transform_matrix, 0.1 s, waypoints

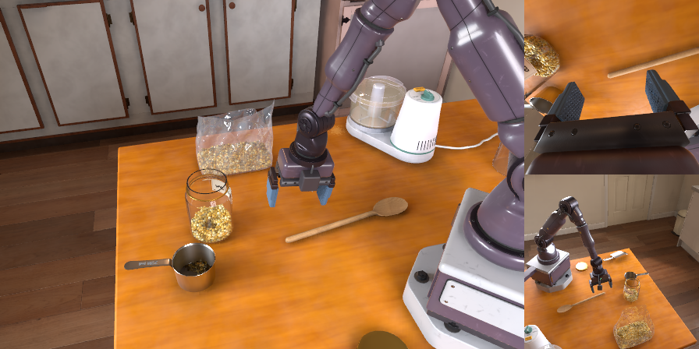R 359 -5 99, 14 1 -99, -74 -66 -12, 94. Camera 84 583 664, 41 -67 -62, -86 -52 0
matrix: 0.654 -0.743 0.142 0.359 -0.752 -0.659 0.013 -0.005 0.084 -0.115 -0.990 0.099; gripper: 0.094

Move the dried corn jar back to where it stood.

matrix: 0.923 -0.303 0.236 0.385 -0.315 -0.949 0.010 0.013 0.221 -0.084 -0.972 0.121
